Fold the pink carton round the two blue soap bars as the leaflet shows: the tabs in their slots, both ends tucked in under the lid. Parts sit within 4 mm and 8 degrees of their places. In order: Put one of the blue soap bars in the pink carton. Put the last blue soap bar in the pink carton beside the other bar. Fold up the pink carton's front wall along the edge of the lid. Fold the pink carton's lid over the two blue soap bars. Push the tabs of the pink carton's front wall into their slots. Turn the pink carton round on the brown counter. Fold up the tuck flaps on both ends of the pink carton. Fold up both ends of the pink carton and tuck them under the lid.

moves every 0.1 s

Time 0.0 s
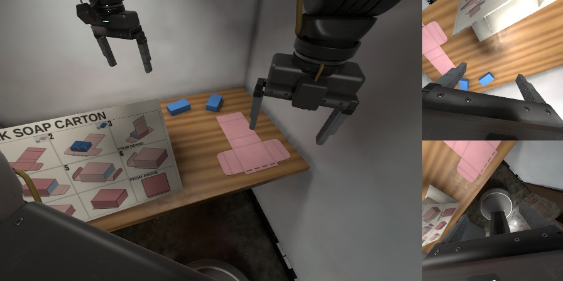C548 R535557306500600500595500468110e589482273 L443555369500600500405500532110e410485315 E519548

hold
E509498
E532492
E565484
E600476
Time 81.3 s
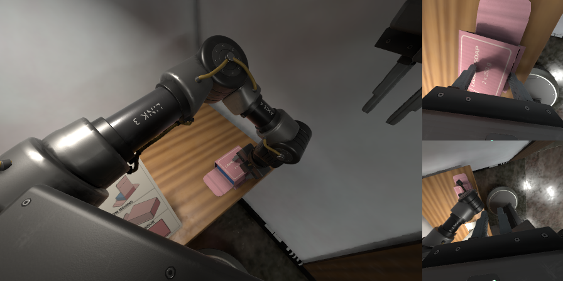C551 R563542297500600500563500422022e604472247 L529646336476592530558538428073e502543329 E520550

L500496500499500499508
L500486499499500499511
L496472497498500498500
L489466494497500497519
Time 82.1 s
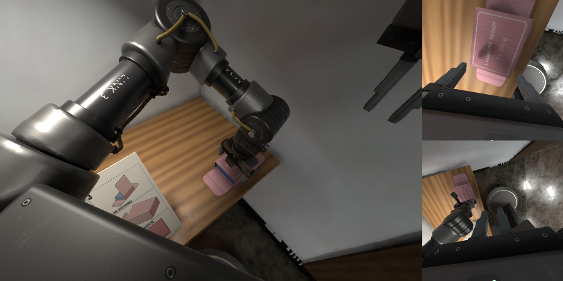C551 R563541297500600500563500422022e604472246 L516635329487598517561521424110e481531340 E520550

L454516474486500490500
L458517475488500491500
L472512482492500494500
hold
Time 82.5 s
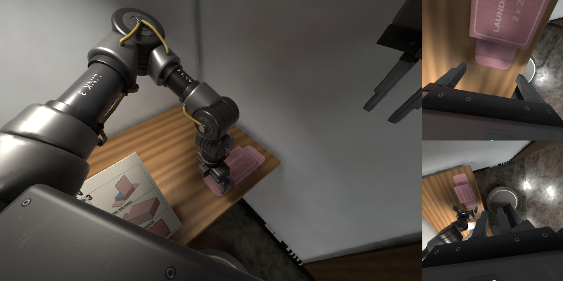C551 R563541297500600500563500422022e604472246 L500640320500600501563501422110e459538349 E520550

hold
hold
hold
hold
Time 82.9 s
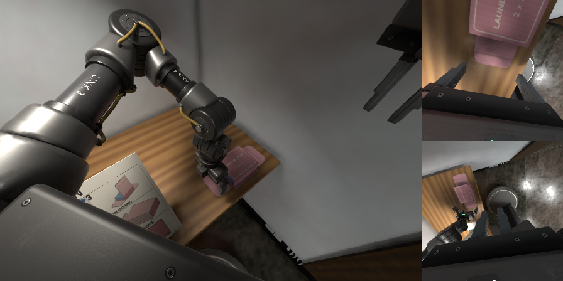C551 R563542297500600500563500422022e603472246 L500640319500600500563500422110e458538349 E520550

L499501500
L499501500
hold
hold
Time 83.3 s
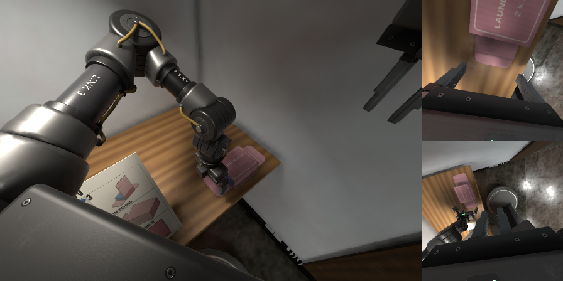C551 R563542297500600500563500422022e604472246 L500641319500600500563500422110e458538349 E520550

hold
hold
Re503496503 L496518498
L493535497
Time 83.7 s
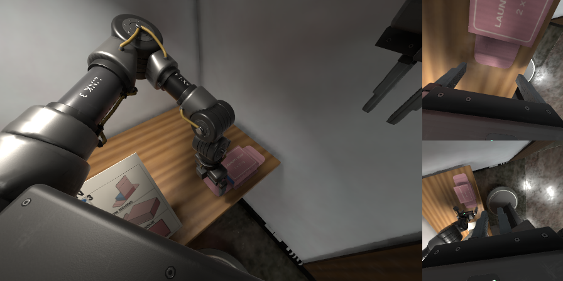C551 R563543297500600500563500422022e604473247 L499646319500600500563500422110e458541349 E520550

L493538497
L498526499
L502512501
L505505503
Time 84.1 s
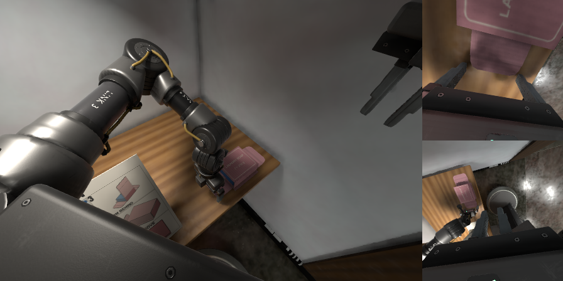C551 R563543297500600500563500422022e605472247 L498656318500600500563500422110e459552349 E520550

L508501505
L510501507500500500484
L507502505
L503502502
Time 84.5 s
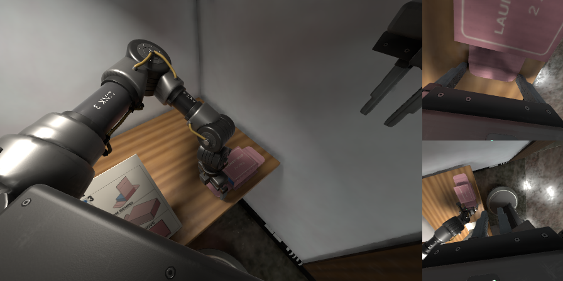C551 R563543297500600500563500422022e604472247 L501656321500600500562500422105e460552349 E520550

L500501500
hold
L500499500
L500498500
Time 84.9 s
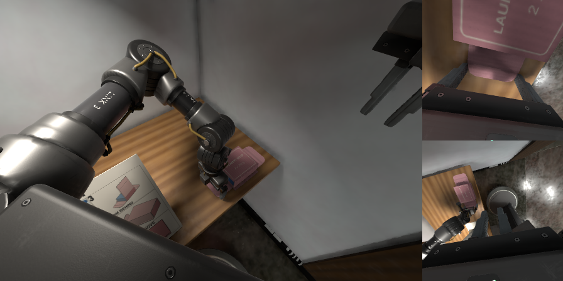C551 R563543297500600500563500422022e604472247 L502656321500600500562500422104e460552349 E520550

hold
hold
hold
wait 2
L500499499
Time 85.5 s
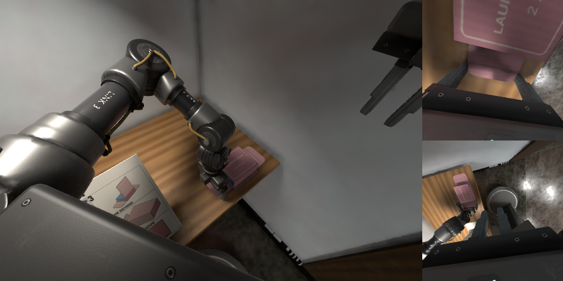C551 R563543297500600500563500422022e604472247 L502656321500600500562500422104e460552349 E520550

hold
hold
hold
L495499504500505500500
L489499509500510500500
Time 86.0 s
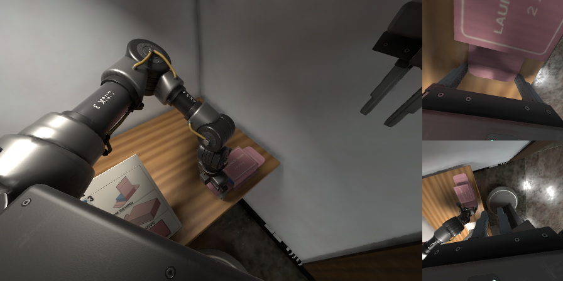C551 R563543297500600500563500422022e604472247 L501656321500600500561500421104e460552349 E520550

L485499512500513500500
L483499513500514500500
L482499516500516500500
L481499519500518500500
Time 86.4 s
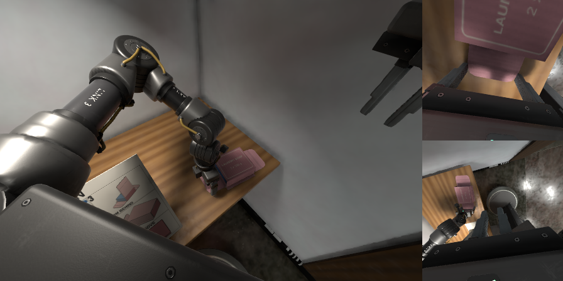C551 R563543297500600500563500422022e605472247 L495656326500600500544500410104e452550351 E520550

L482499520500519500500
L482499520500520500500e472502502
L484500520500520500500
R499500500500501500500 L484501520500520500500
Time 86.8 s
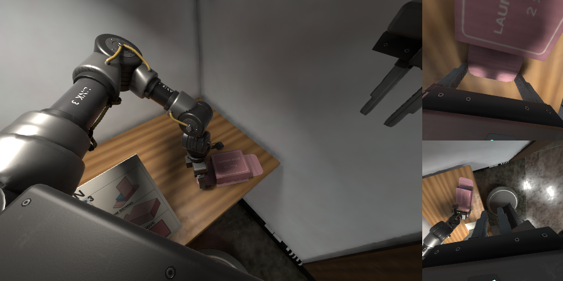C551 R563543297500600500563500422022e604472247 L488656334500600500518500402104e441550351 E520550

R496501500500508500500 L486500520500520500500
R493503500500515500500 L487499520500519500500e480501500
R490504500500520500500e499502505 L490499520500519500500e481505499
R489504501500521500500e497502508 L490500521500520500500
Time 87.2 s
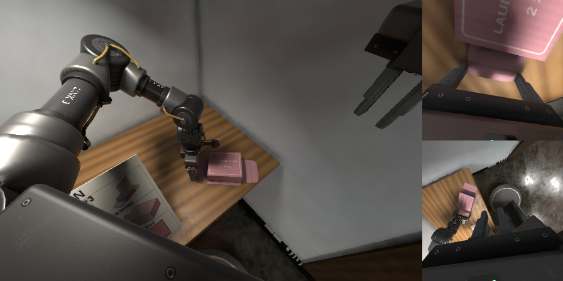C551 R560544297500600500549500413022e604473249 L483656342500600500491500400104e434551351 E520550

R489504500500521500500 L492500521500521500500
R489503500500521500500 L495499521500520500500
R490504500500521500500 L497500519500519500500
R489504501500521500500 L498500518500520500500
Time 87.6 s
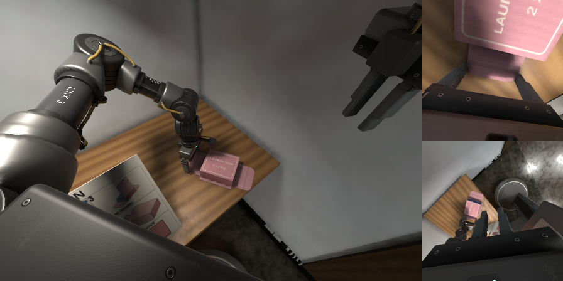C551 R556546297500600500522500402022e603474252 L480656350500600500464500407104e431550351 E520550

R489503500500521500500e492498502 L499500517500520500500e498501500
R488503500500521500500e490495499 L500500516500520500500e498505500
R489503499500520500500e492497501 L500499515500520500500e499504500
R489504500500520500500e495501506 L501499515500520500500
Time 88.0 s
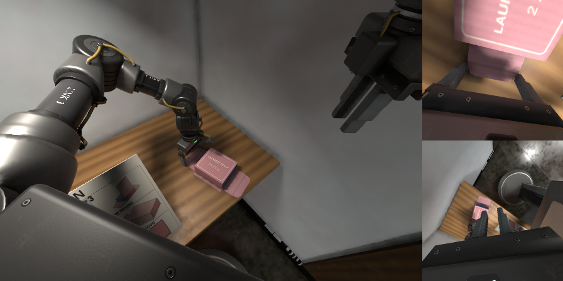C551 R552547297501600500497500400022e599473253 L480656356500600500442500418104e431550351 E520550

R489504501500521501500 L503499515500521500500
R490504502500521501500 L505500514500520500500
R489503501500521500500 L505500512500520500500
R489503500500521500500 L506500511500520500500
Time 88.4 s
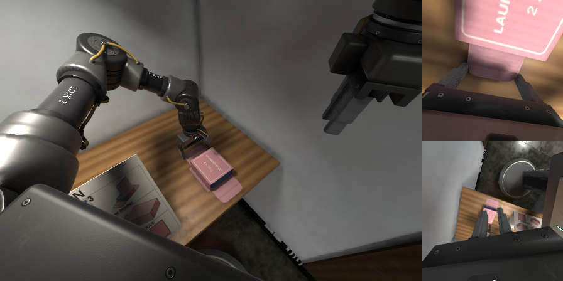C551 R547549298500600500466500406022e597474256 L482656362500600500420500440104e433549351 E520550

R488504500500521500500 L506500509500521500500
R489505500500521500500 L506500508500520500514
R491505500500521500500 L505501505500513500500
R491504500500521500500
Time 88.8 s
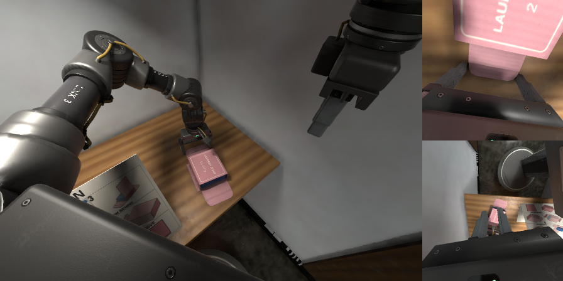C551 R543550298500600500440500420022e596475260 L484656365500600499407500462110e437548351 E520550

R491504500500520500500
R490505500500520500500 L499499501
R490505500500521500500 L497495507
R491506500500521500500 L495488513
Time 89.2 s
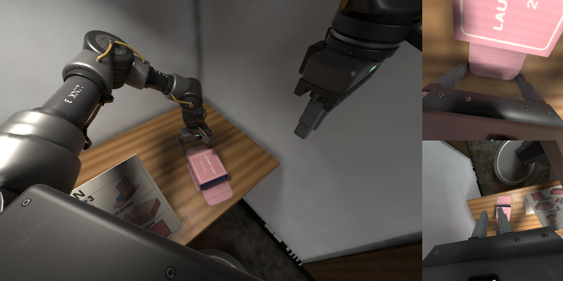C551 R540552298500600499420500440022e594477264 L484655366500600499407500463110e437548351 E520550

R491506500500521500500e495502506 L494472514
R490508500500521500500 L495460512500498500492
R486513499501520500500 L497467507500492500500
R481519499501520500500 L499484503500485500484
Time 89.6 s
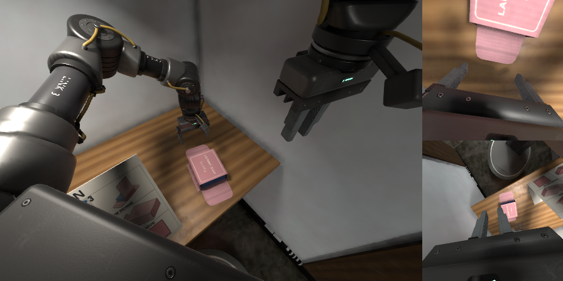C551 R535556298500600500406500465022e591478267 L482643371501600500409500459102e434540351 E520550

R478526501500521500500 L499498502500480501500
R476531502499521500500 L499500503500478501492
R476534502500521500500 L499500503500479500500
R477535501500521500500 L499499501500480500492
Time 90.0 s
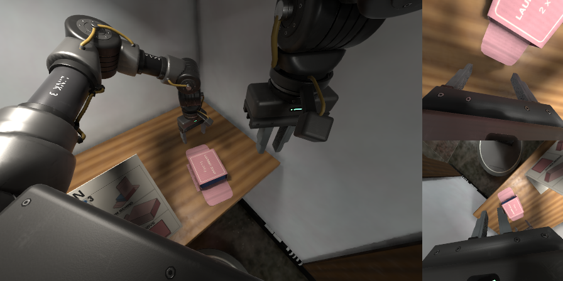C551 R528565298500600499401500489022e585485277 L481643372500600500421500438086e434541350 E520550

R478535500501521500500 L499498501500479500500
R480535501500521500500 L500498502500479500492
R482536502500521500500e481521521 L499499503500479500500
R483537503500521501500 L500499502500480500492
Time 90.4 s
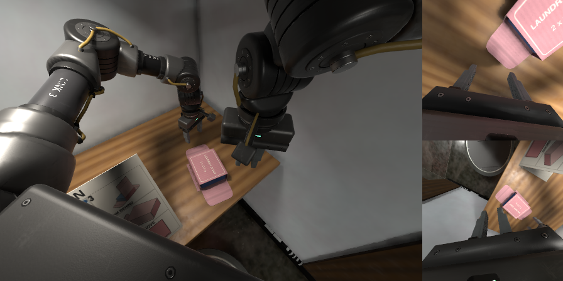C551 R519579299501600499402501517022e577493287 L481642373500600500442500419070e433543351 E520550

R485538501501521500500 L499499502500479500500
R488539499501521500500 L499499501500479500492
R491542499500521500500 L499499502500479500500
R492545500500521501500 L500500502500480500492
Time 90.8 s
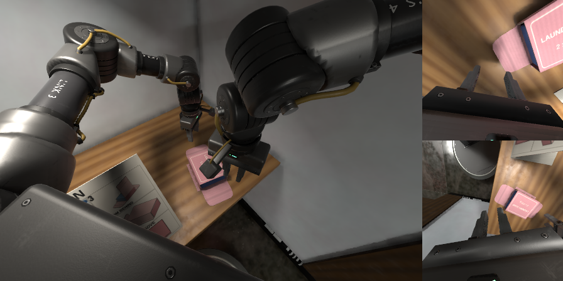C551 R513597299500600500412501548022e571504295 L481642374500600500471500404054e432544351 E520550

R495547501500521500500 L500500503500480500500
R497548500500520500500 L499500503500479500492
R499547500501520500500e491535514 L498499503500479500500e500500500
R500548499501520500500e492536513 L499499503500479500492
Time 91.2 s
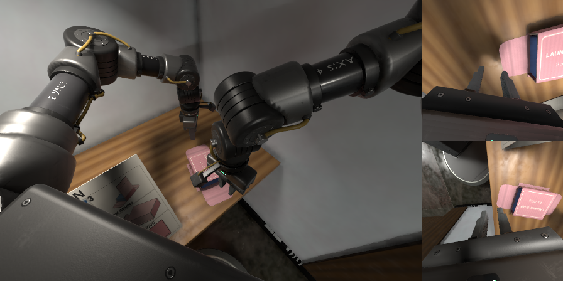C551 R512613299500600499427501568022e566519302 L480642375500600500495500400038e431545351 E520550

R500547499501521500500e492538511 L499499503500480500500
R499548498500521500500e493541510 L499500502500480500492
R500547499500521500500e495540508 L498500503500480500500
R501544499500519500500 L499499503500480501500
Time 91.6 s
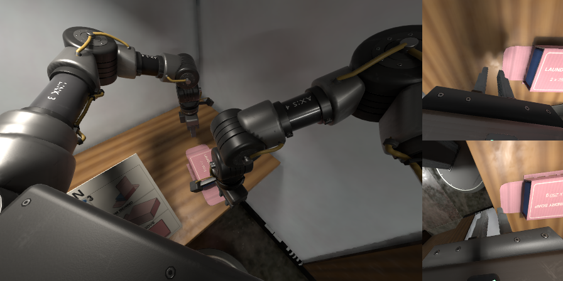C551 R511634299500600499452501588022e563534306 L480641376501600500526500403022e430546351 E520550

R501529500501513500500 L499499502500487501500
R501512500
hold
hold
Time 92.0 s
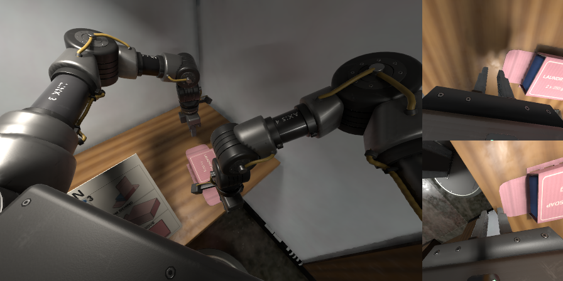C551 R512642299500600500462500593022e563541307 L480641376500600500537500407022e431547351 E520550

hold
hold
hold
R501499498
R501499497
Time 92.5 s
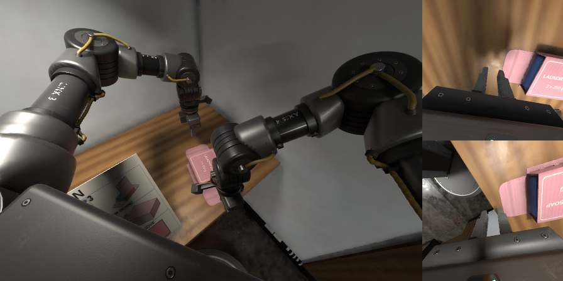C551 R512641299500600500462500593022e563541307 L480641376500600500537500407022e431546351 E520550

hold
hold
hold
R502513501500499500500 L499514497500498500500
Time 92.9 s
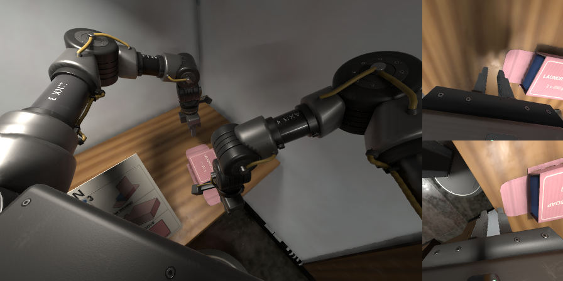C551 R512641298500600500462500593022e563541307 L480641376500600500537500407022e431546351 E520550

R503526502500498500500 L498527495500496500500
R503532502499497501500e505531502 L498535494500496500500
R502527503500497501500 L499530497500497499500
R502521501e504527500 L500524498
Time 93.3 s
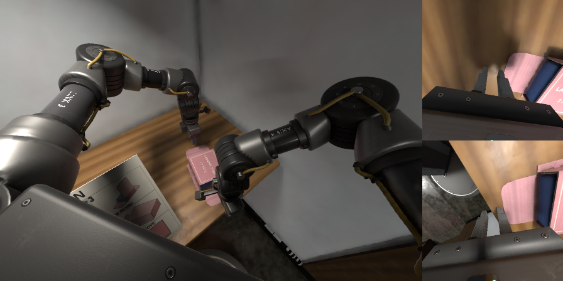C551 R513654299500600500459500591022e564551307 L479654374500600499542499409022e431554350 E520550

R500515500 L500517498500499500500
R498507502 L502507497
R498502505 L502501496
R498501505 L503501494
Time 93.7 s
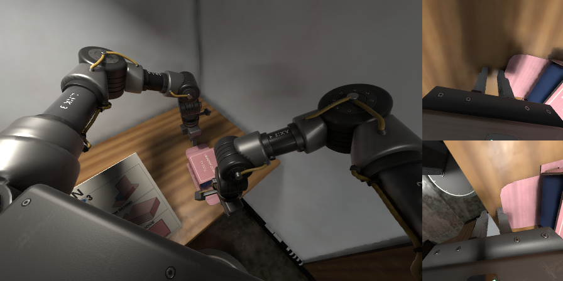C551 R513655300500600500459500591022e565554307 L479655374500600500542500409022e432556351 E520550

R498500505 L503501494500500500500
L502501495
R499500503
hold
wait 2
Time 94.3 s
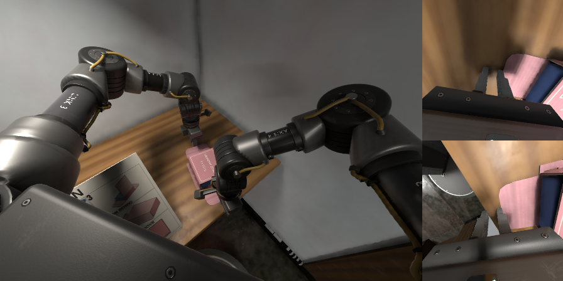C551 R512655301500600499458501591020e564554307 L480655373500600501542501409020e432556351 E520550

R499495503 L502496496
R498489504 L502491495
R497486507 L503487493
R497487508 L504488492
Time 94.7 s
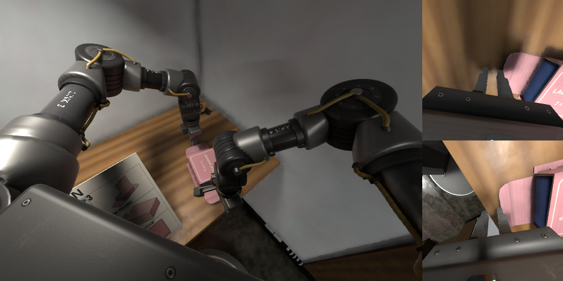C551 R512652302500600499458501591020e564552307 L480652372500600501542501409020e431554351 E520550

R499492502 L501492499
R503499495 L497498507
R504507491 L496506510
R504511492500500500500 L497511506
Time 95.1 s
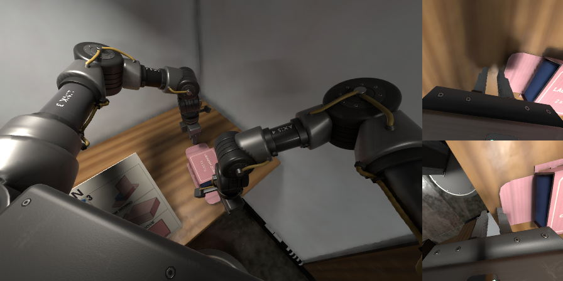C551 R513651300500600500459500591022e565551307 L479652374500600500542500409022e431553351 E520550

R502509495 L498509502
hold
hold
L500500500
hold
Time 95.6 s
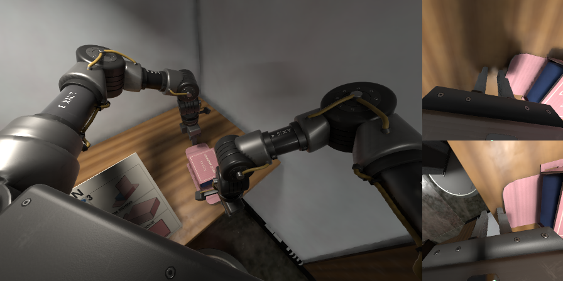C551 R513653300500600500459500591022e565553307 L479653374500600500542500409022e431555351 E520550

R499501502 L502501498
R497503504 L503503495
R496501506 L504501493
R496495506 L504495493
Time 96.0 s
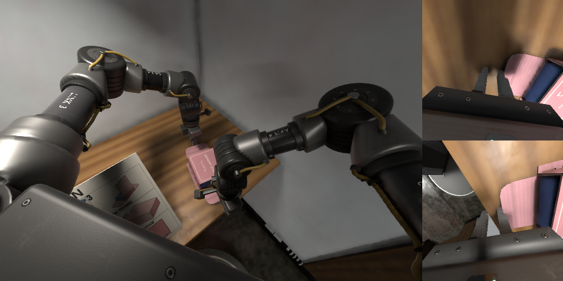C551 R512654301500600500459500591021e565554307 L480654373500600500542500409021e431556351 E520550

R496490507 L504490492
R496489509 L505490491
R495493510 L505494490
R495499511 L505500491
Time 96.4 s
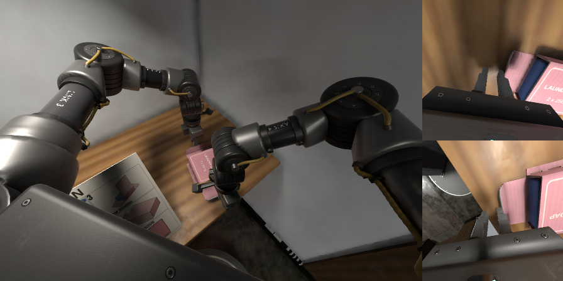C551 R511650304500600500459500591021e564551308 L482650370500600500542500409021e431554351 E520550

R496508509 L504508493
R499515505 L502516496
R499514503e501516499 L501515497
R499508504e502515499 L502508495
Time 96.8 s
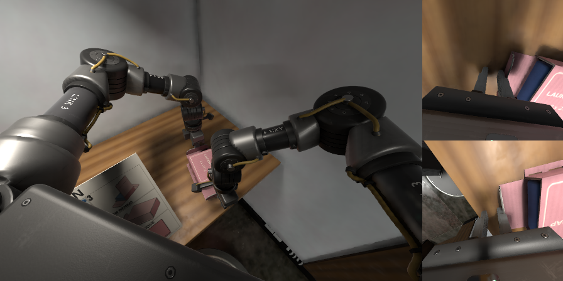C551 R510656306500600500459500591022e563556307 L482656368500600500542500409022e432558351 E520550

R498499505e500507500 L503498495
R498492504 L502491495
R497486506 L503485495
R496482508 L504482493
